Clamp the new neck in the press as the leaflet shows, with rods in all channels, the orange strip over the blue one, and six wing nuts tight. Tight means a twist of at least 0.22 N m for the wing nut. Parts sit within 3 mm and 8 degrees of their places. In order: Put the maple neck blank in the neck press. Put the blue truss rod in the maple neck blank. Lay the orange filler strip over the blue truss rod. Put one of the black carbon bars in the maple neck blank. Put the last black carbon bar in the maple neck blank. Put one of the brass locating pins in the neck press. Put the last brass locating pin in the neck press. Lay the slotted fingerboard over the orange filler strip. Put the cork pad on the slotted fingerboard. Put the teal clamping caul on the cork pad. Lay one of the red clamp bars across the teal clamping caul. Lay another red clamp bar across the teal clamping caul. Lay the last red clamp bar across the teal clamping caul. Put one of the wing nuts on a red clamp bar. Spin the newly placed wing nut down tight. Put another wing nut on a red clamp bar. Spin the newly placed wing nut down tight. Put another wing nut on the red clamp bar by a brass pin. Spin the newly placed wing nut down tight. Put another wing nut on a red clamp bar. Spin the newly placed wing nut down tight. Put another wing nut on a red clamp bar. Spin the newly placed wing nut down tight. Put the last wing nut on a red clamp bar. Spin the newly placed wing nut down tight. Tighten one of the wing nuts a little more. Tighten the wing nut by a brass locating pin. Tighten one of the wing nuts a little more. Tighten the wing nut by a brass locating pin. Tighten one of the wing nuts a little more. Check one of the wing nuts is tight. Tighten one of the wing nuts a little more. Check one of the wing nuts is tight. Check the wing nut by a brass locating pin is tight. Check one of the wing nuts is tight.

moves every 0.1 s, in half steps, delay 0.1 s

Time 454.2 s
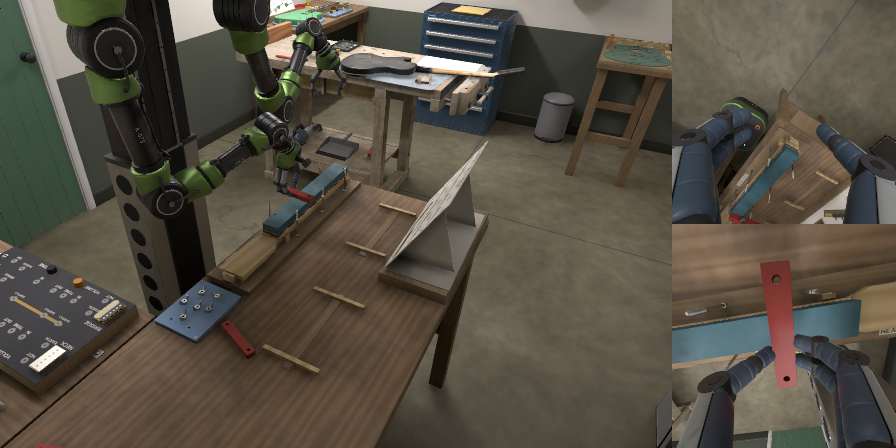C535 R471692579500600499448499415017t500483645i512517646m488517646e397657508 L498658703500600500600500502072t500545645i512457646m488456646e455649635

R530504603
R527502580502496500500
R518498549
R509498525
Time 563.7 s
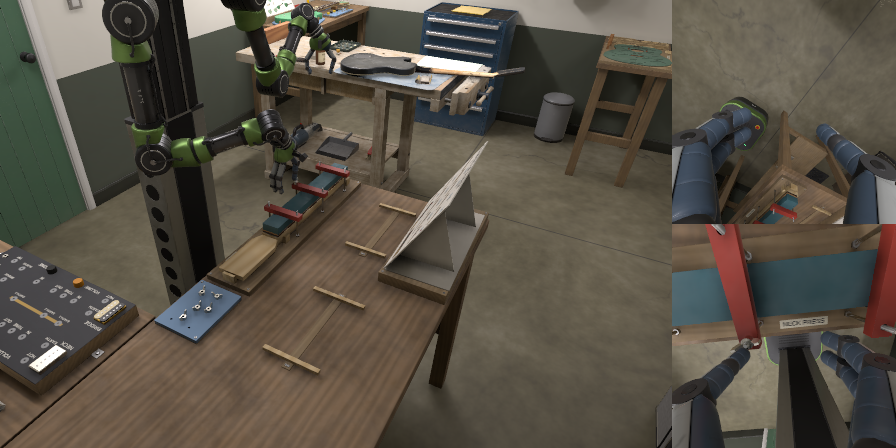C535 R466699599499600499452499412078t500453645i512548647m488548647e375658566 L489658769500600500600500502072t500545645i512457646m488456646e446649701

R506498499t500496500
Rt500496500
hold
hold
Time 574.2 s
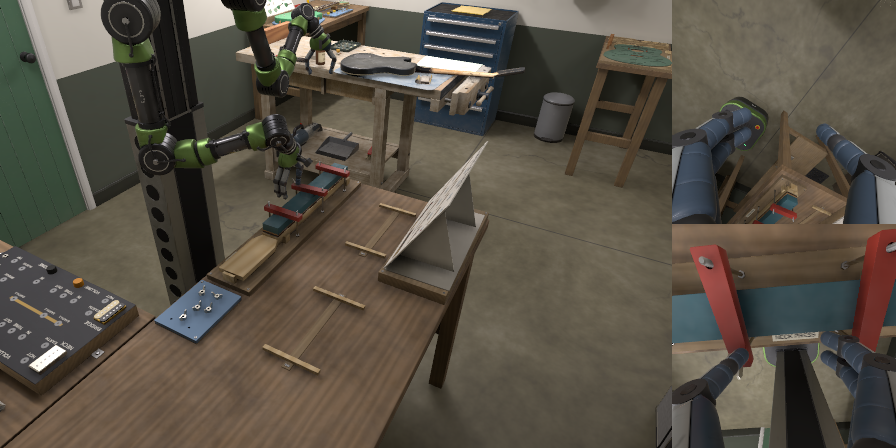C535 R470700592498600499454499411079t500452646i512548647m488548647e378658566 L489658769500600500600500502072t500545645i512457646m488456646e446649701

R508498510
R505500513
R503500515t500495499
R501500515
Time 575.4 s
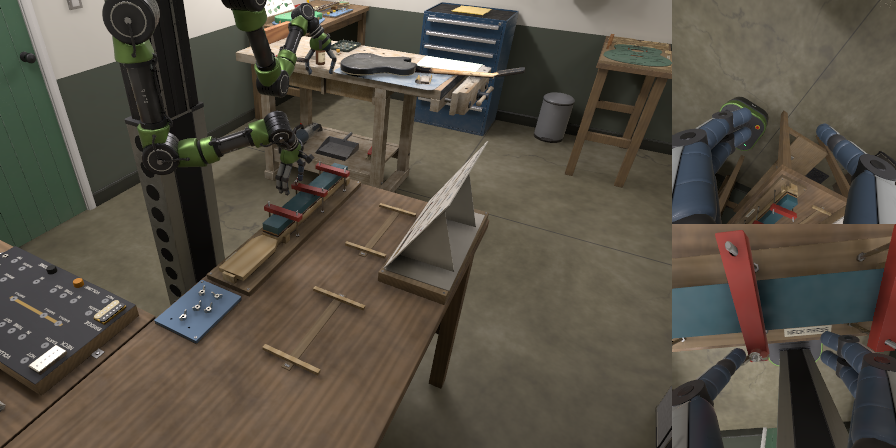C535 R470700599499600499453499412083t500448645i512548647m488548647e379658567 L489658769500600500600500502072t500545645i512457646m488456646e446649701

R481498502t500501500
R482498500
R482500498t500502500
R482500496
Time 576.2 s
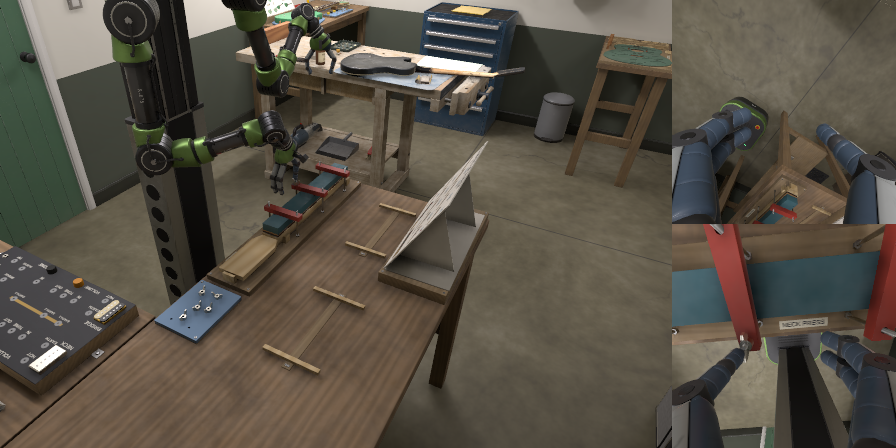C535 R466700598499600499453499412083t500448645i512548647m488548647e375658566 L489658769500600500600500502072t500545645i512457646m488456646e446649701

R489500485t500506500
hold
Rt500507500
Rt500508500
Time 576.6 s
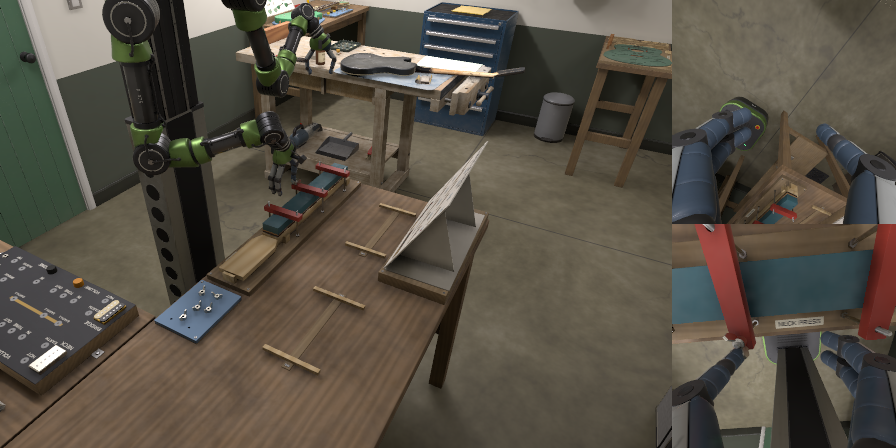C535 R465700597499600499453499412083t500448645i512548647m488548647e373658566 L489658769500600500600500502072t500545645i512457646m488456646e446649701

Rt500508500
Rt500508500
hold
Rt500507500
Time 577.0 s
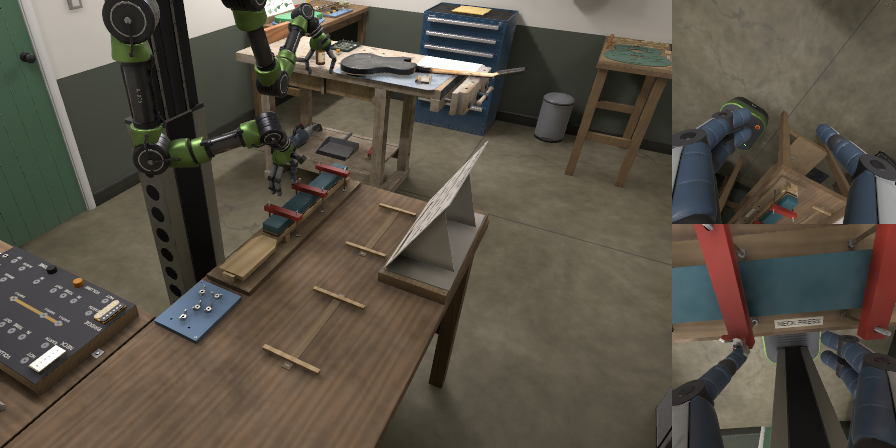C535 R465700597499600499454499411080t500450645i512548647m488548647e373658566 L489658769500600500600500502072t500545645i512457646m488456646e446649701

hold
hold
Rt500505501
hold
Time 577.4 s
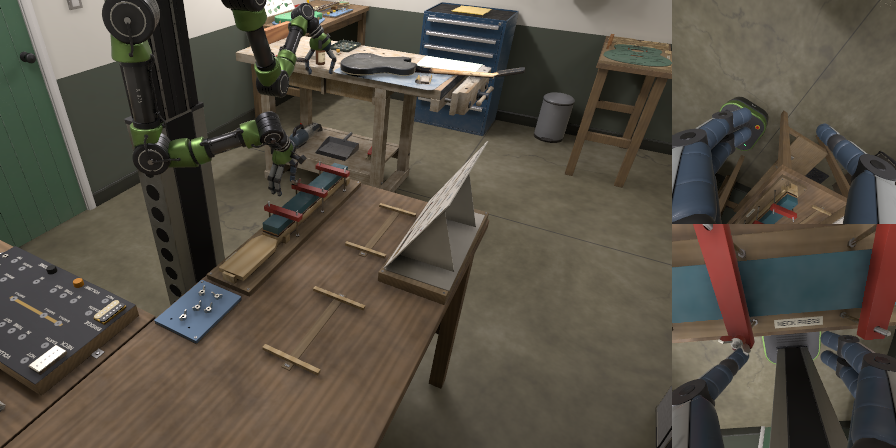C535 R465700597498600499454499411079t500452645i512548647m488548647e373658566 L489658769500600500600500502072t500545645i512457646m488456646e446649701

hold
R499496496
R497490495t500503500
R497478497
R498468498t500502500
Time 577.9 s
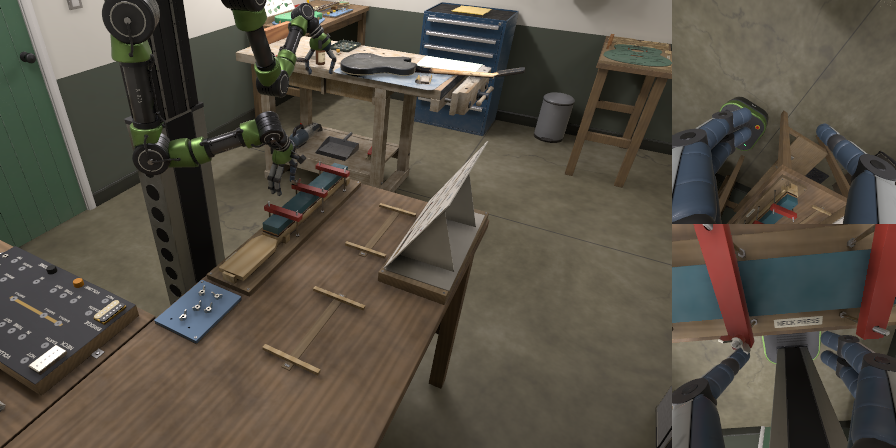C535 R464699597498600499454499411078t500453646i512548647m488548647e373658566 L489658769500600500600500502072t500545645i512457646m488456646e446649701

R500468498
R500474498t500499500
R500484498t500497500
hold
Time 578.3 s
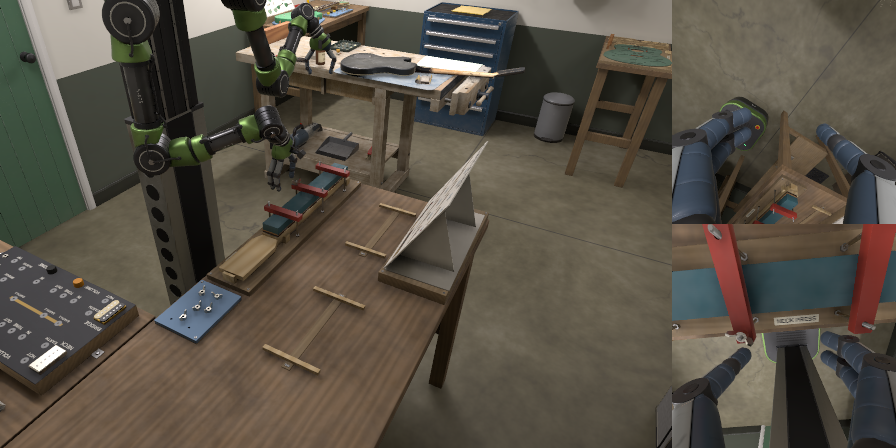C535 R464695597499600499453499412076t500455646i512548647m488548647e374658566 L489658769500600500600500502072t500545645i512457646m488456646e446649701

Rt500497500
hold
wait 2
R494498480500504500500t500507495i500492494m500492494
R490496461500510500500t500511490i500488489m500488490
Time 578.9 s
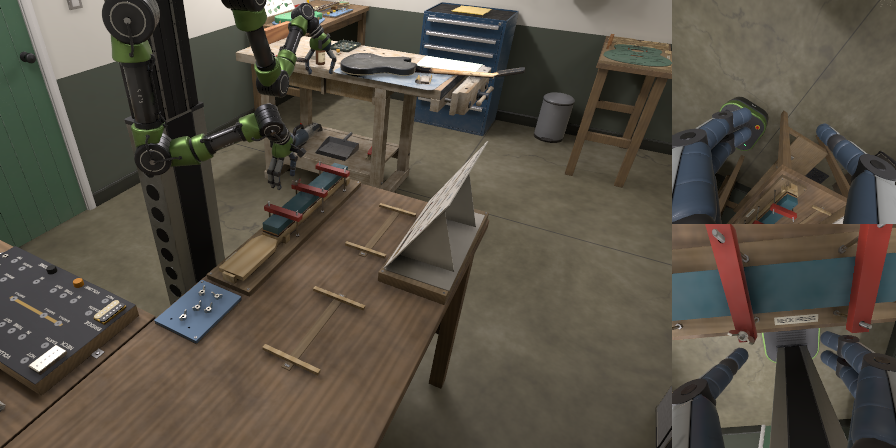C535 R465694597498600499453499412080t500451646i512548647m488548647e375658566 L489658769500600500600500502072t500545645i512457646m488456646e446649701

R483496432500516498500t500513487i500487486m500487486
R477494411500520498500t500513487i500488488m500488488
R475496392500524498500t500512492i500489493m500489493
R474496381500526498500t500511496i500490497m500489497
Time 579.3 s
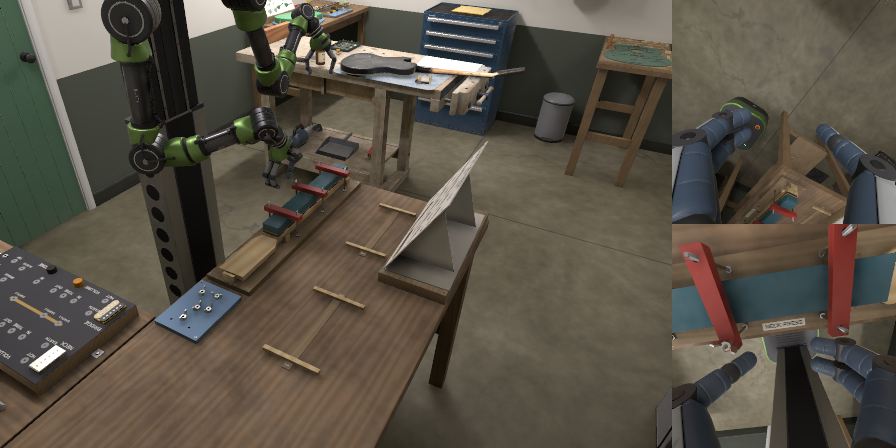C535 R463693587499600500447499415051t500465634i512533633m488533634e370658566 L489658769500600500600500502072t500545645i512457646m488456646e446649701

R473498375500528498500t500509498i500489499m500489499
R471498374500528500500t500502499i500499499m500499499
R470500372498530500500t500504498i500497499m500498499
R466500371498532500500t500505500i500495500m500495500
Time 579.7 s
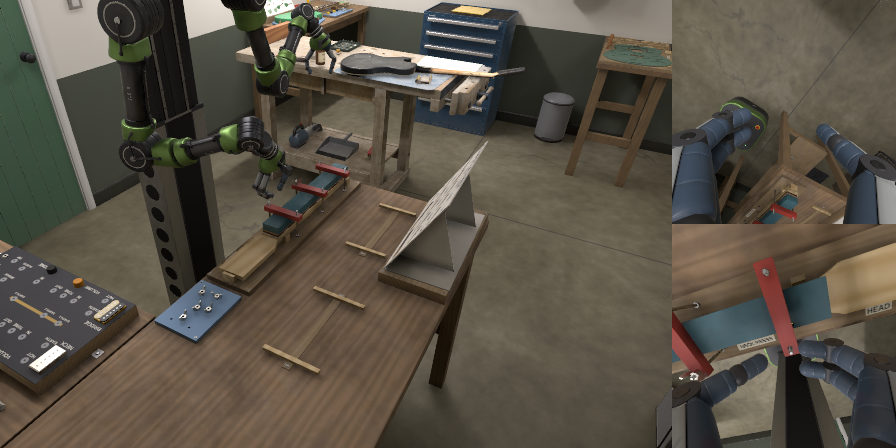C535 R459693567500600501434501425029t500476629i512522630m488522630e365657569 L489658769500600500600500502072t500545645i512457646m488456646e446649701

R466502371498534500500t500504501i500496501m500496501
R469504374498538500500t500504501i500496501m500496501
R469508374498540500500t500501500i500499500m500499500
R469510374498540502500t500505498i500496499m500496499
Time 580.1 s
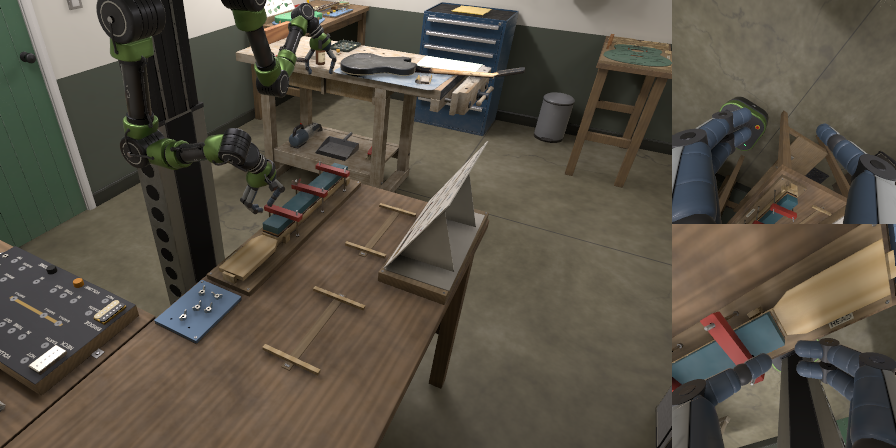C535 R454693546501600501421501439022t500480629i512519631m488519631e365657574 L489658769500600500600500502072t500545645i512457646m488456646e446649701

R465514375498540502500t500501499i500499499m500498499
R461518376498540502500t500504499i500497499m500497499
R451520380498540502500t500499501i500500501m500500501
R443522382498540502500m500500501
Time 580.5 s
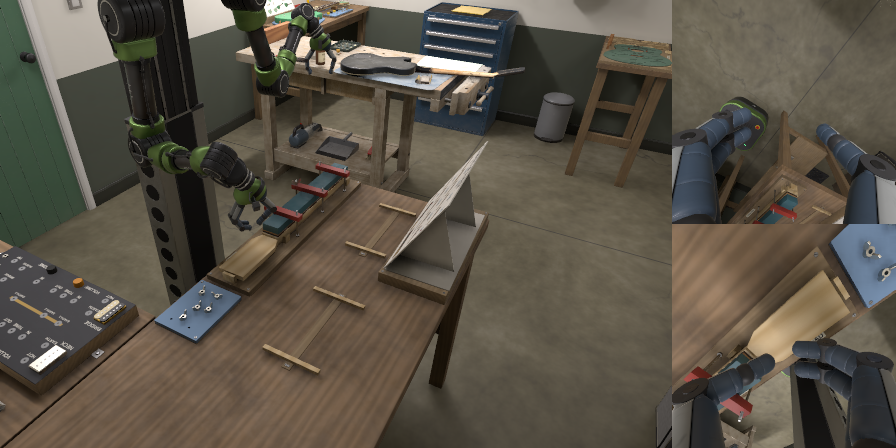C535 R448695526501600501409501459017t500483628i512516630m488517630e370657575 L489658769500600500600500502072t500545645i512457646m488456646e446649701

R436522387498536502500
R433522390498534500500i500501500
R432524392498532500500
R430528394498532502500
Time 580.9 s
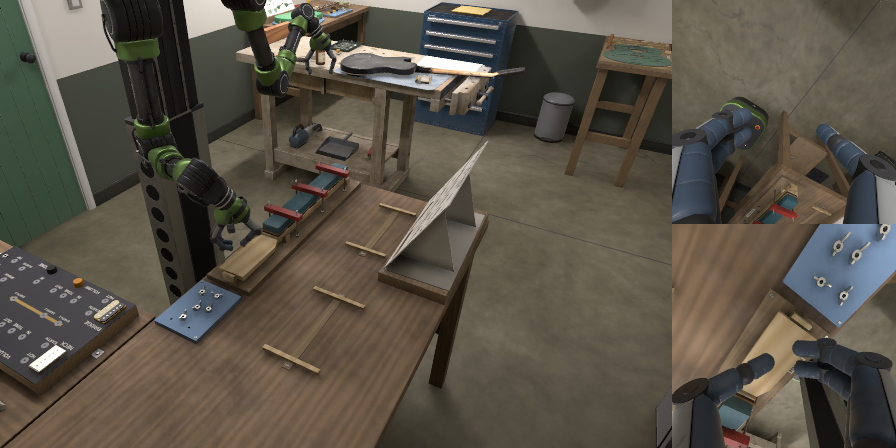C535 R439699507501600501402501479018t500482629i512517631m488517631e374658573 L489658769500600500600500502072t500545645i512457646m488456646e446649701

R429530396498532502500
R427534397500532502500
R428538402500532502500
R429544406500532502500
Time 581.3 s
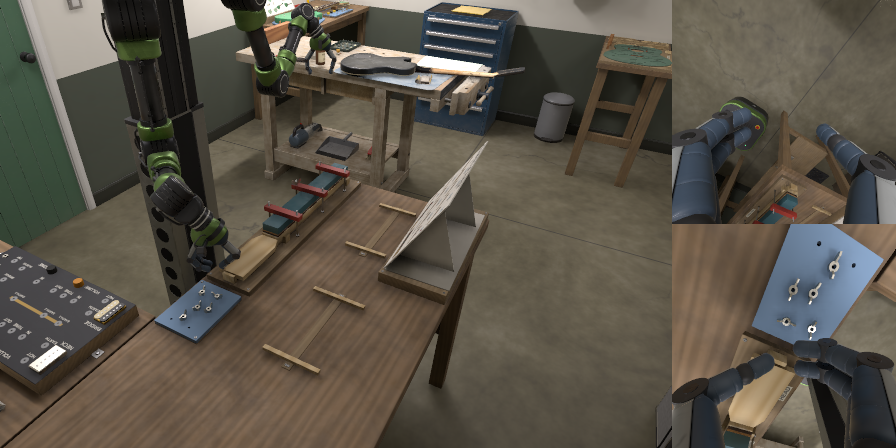C535 R428704490501600501400501498018t500482629i512517631m488517631e378658568 L489658769500600500600500502072t500545645i512457646m488456646e446649701

R434550413498530502500
R437556424498528500500
R446554440498524500500
R454546457498518502500
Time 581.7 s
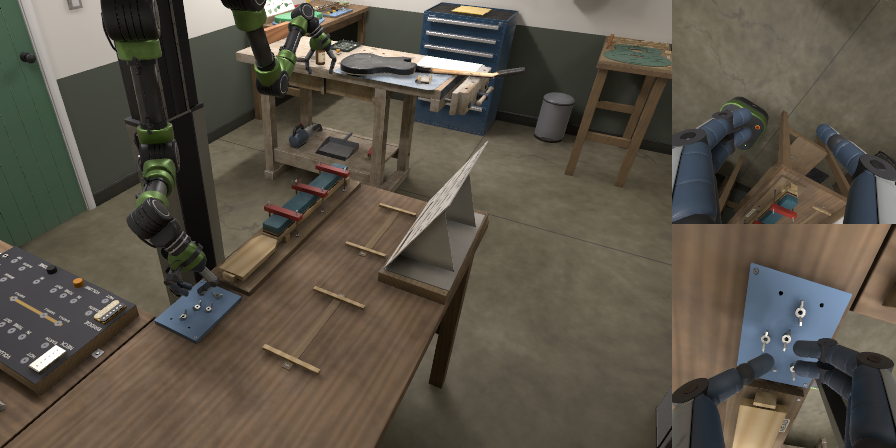C535 R416712475501600501401501515018t500482629i512517631m488517631e380658561 L489658769500600500600500502072t500545645i512457646m488456646e446649701

R471540475
R484534488
R495530497500502500500
R498524500
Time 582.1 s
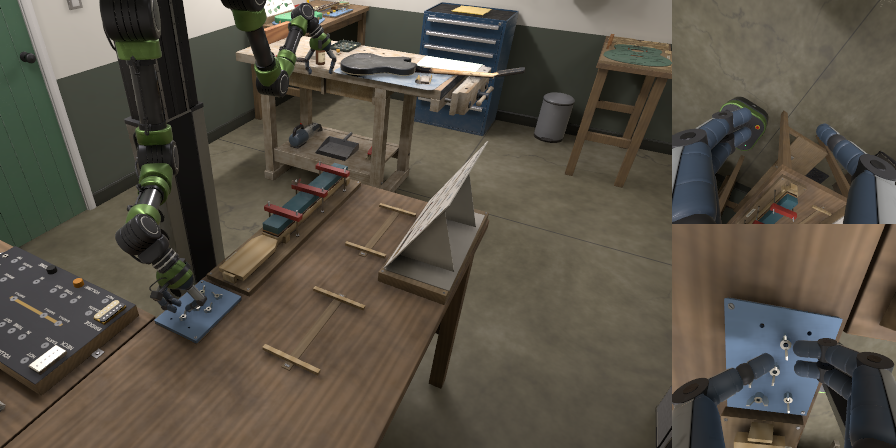C535 R411719469500600500403500523018t500482629i512517631m488517631e380658558 L489658769500600500600500502072t500545645i512457646m488456646e446649701

R498516500
hold
hold
hold
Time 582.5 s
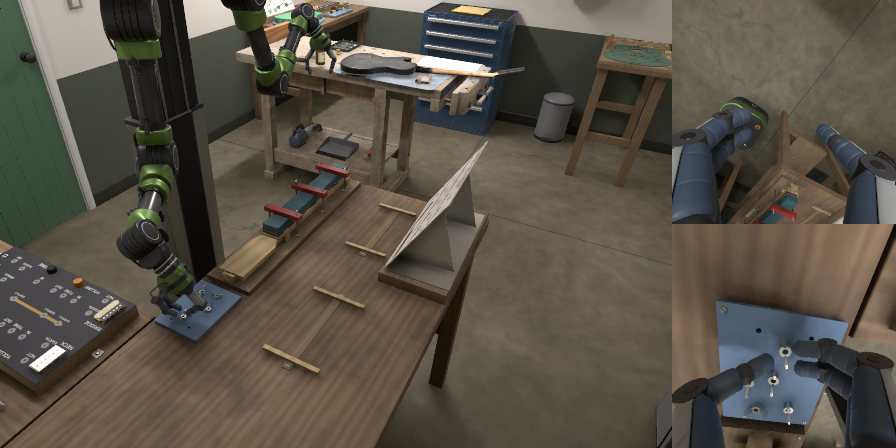C535 R411722469500600500403500523018t500482629i512517631m488517631e380658558 L489658769500600500600500502072t500545645i512457646m488456646e446649701

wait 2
R498502500
R498504500
R500508500
R500512500
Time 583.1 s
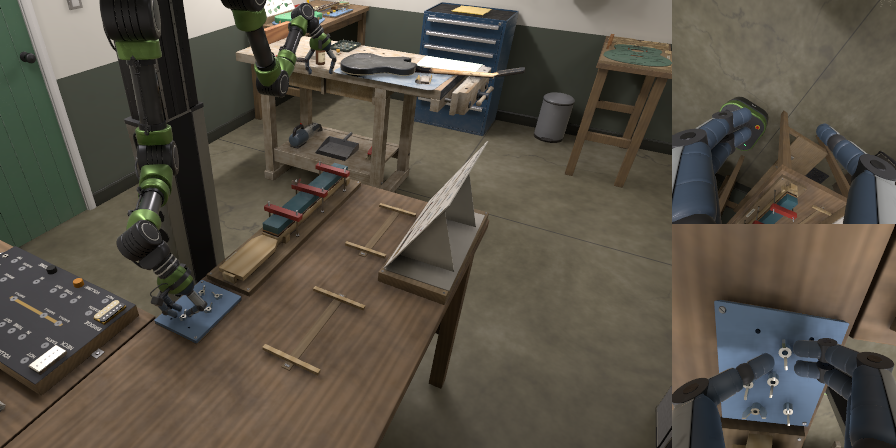C535 R411723469500600500403500523018t500482629i512517631m488517631e380658558 L489658769500600500600500502072t500545645i512457646m488456646e446649701

R500514498
R498514498
R498512500
R498508500
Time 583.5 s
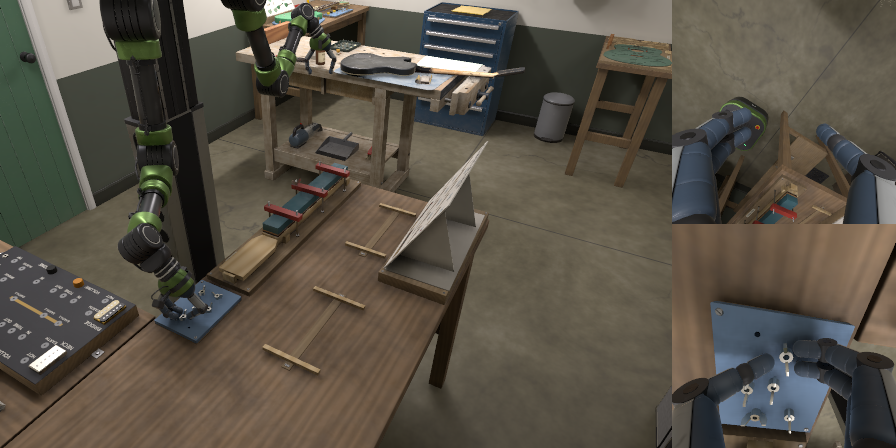C535 R411725469500600500403500523018t500482629i512517631m488517631e380658557 L489658769500600500600500502072t500545645i512457646m488456646e446649701

R498506500
R498504500
R498504500
R498504500
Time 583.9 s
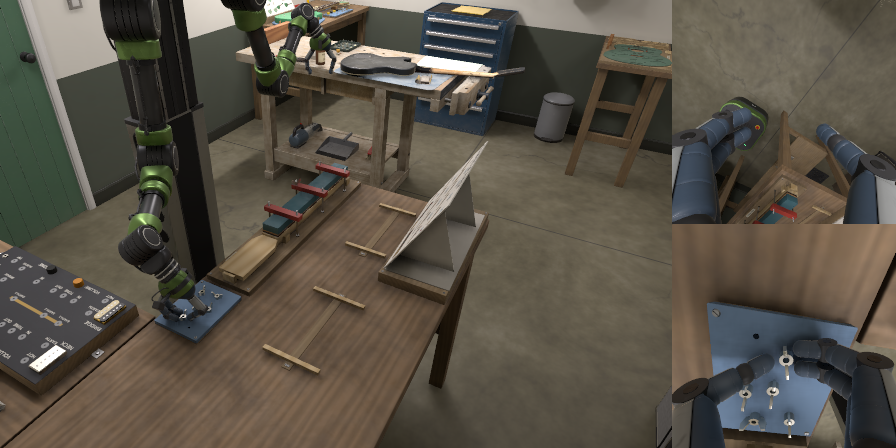C535 R411726469500600500403500523018t500482629i512517631m488517631e380658557 L489658769500600500600500502072t500545645i512457646m488456646e446649701

R498504500
R498506500
R498500500t500500501
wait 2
Rt500499501
hold
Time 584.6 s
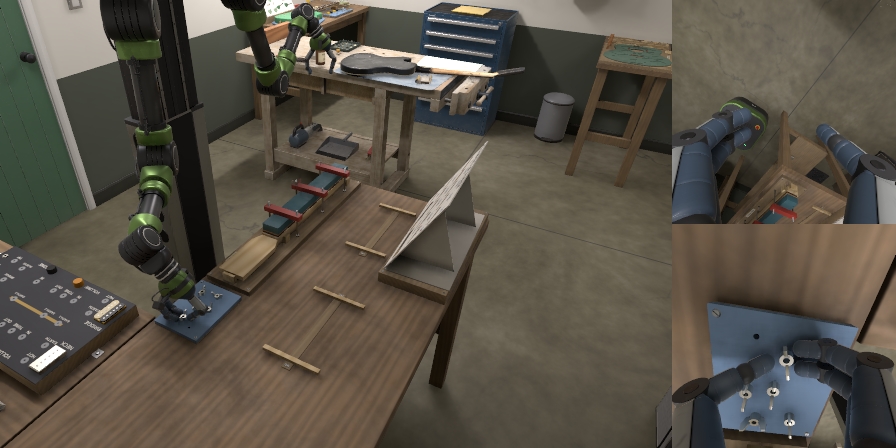C535 R411726469501600500403500523018t500482629i512517631m488517631e380658557 L489658769500600500600500502072t500545645i512457646m488456646e446649701

hold
Rt500505501i500495500m500495500
Rt500505500
Rt500505500i500495500m500494500
Rt500505500i500495500m500494500
Rt500505500i500495500m500494500
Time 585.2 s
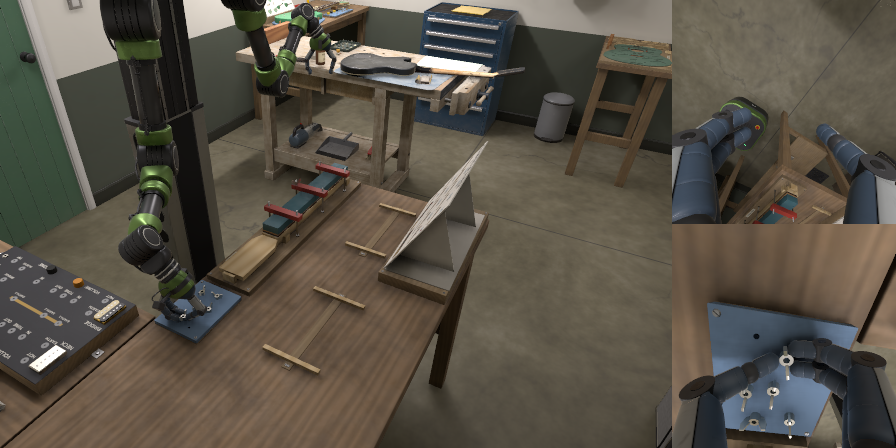C535 R411726469501600500403500523008t500487630i512513631m488512631e380658557 L489658769500600500600500502072t500545645i512457646m488456646e446649701

Rt500501500i500495500m500499499
Rt500501499i500499499m500498498
Rt500503497i500498498m500497497
Rt500505497m500495498
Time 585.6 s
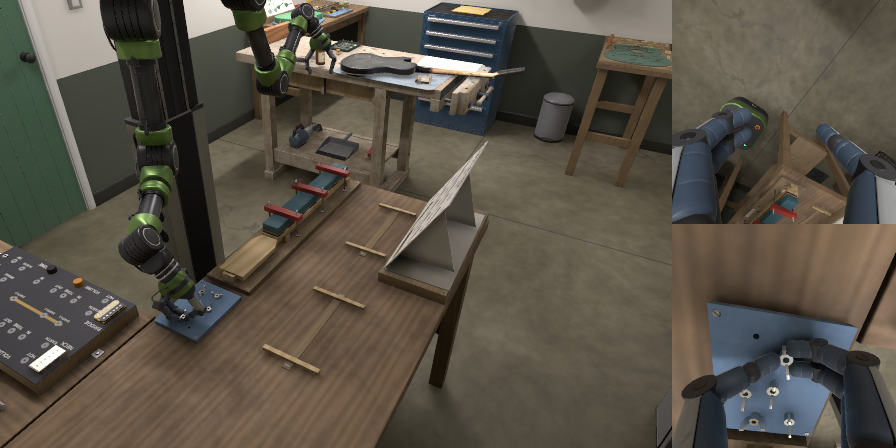C535 R411726469501600500403500523006t500488630i512510631m488511631e380658557 L489658769500600500600500502072t500545645i512457646m488456646e446649701

Ri500498498m500496498
hold
hold
R498494500i500497499
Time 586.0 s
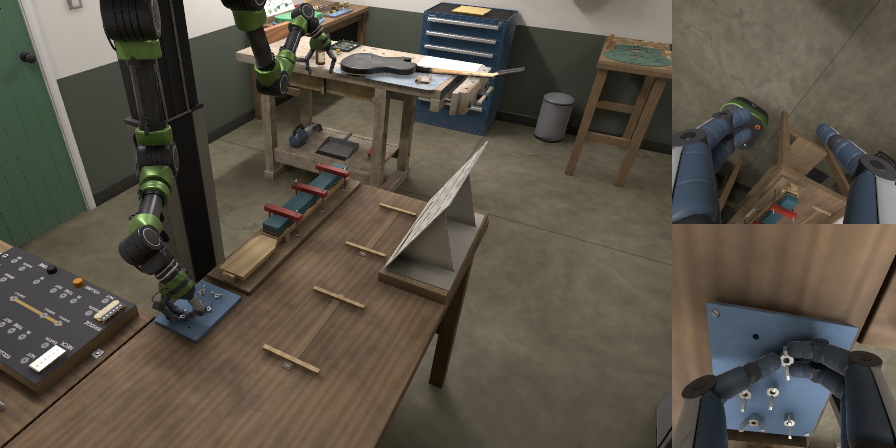C535 R411726469500600500403500523005t500489629i512511630m488510631e380658557 L489658769500600500600500502072t500545645i512457646m488456646e446649701

R498488500
R498480500
R498474500
R500464500500496500500
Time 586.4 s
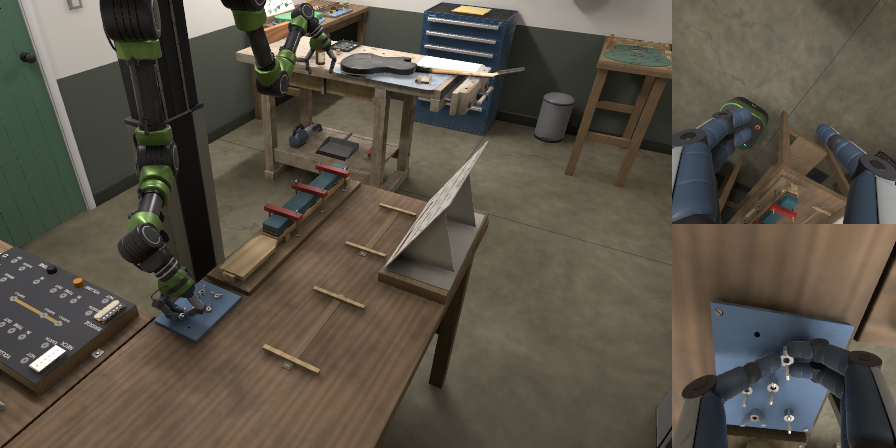C535 R411724469500600500403500523004t500489629i512510631m488510631e380658557 L489658769500600500600500502072t500545645i512457646m488456646e446649701

R507454506500492500500
R527444518500482500500
R547438537500474500500
R565438556500466500500
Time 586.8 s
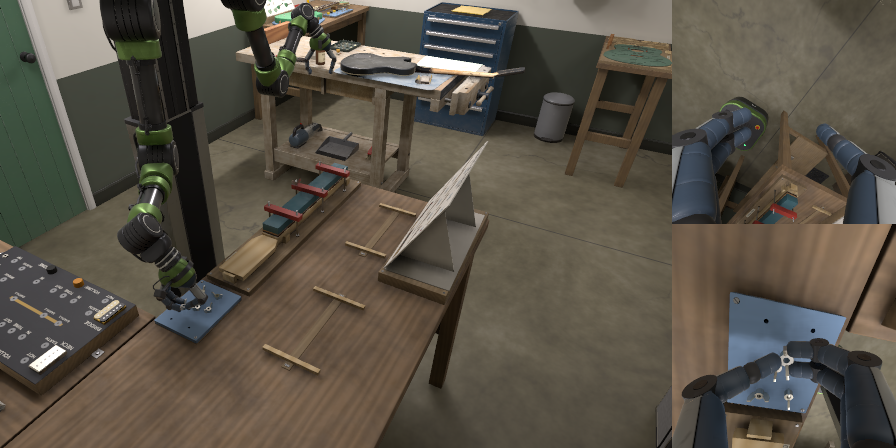C535 R413717471500600500402500517004t500489629i512510631m488510631e380658558 L489658769500600500600500502072t500545645i512457646m488456646e446649701

R576442573500462500500
R579446586500460500500
R577450594500458500500
R574452599500458498500
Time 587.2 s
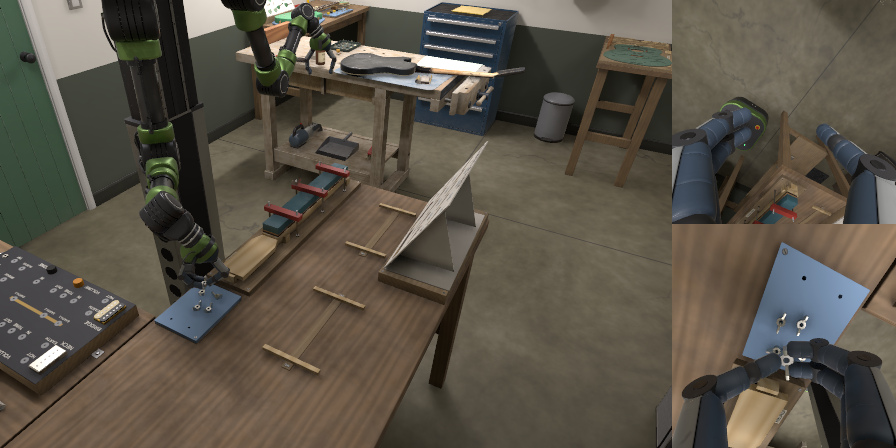C535 R426707483500600499400500496004t500489629i512510631m488510631e380658563 L489658769500600500600500502072t500545645i512457646m488456646e446649701

R572458605502460498500
R570462606502460498500
R570468608502460498500
R569476604502458498500
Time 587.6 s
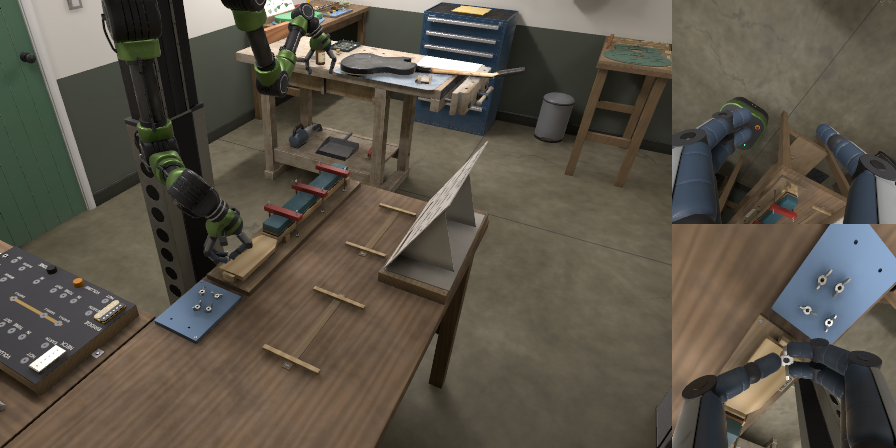C535 R438700500500600499404499472004t500489629i512510631m488510631e378658568 L489658769500600500600500502072t500545645i512457646m488456646e446649701

R567482601502456498500
R566486597502454498500
R563488592502454498500
R562490590502454498500
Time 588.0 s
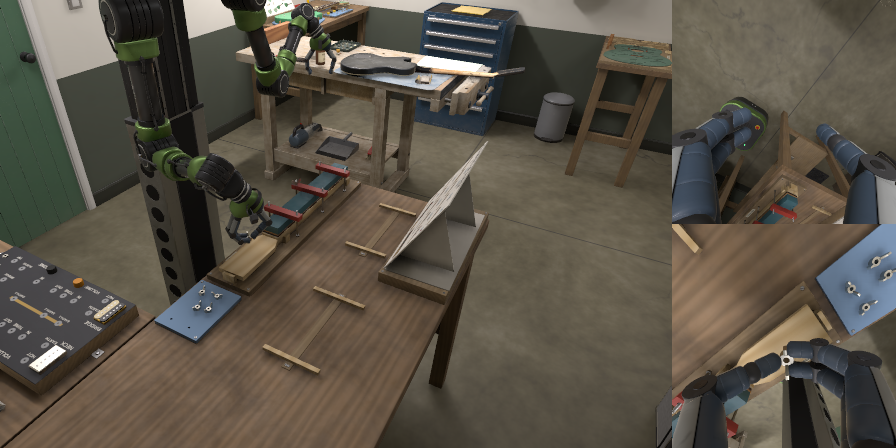C535 R450696517500600499414500449004t500489629i512510631m488510631e376658570 L489658769500600500600500502072t500545645i512457646m488456646e446649701

R560490586500454498500
R559492585500452498500
R559492585502452498500
R556494587502454500500
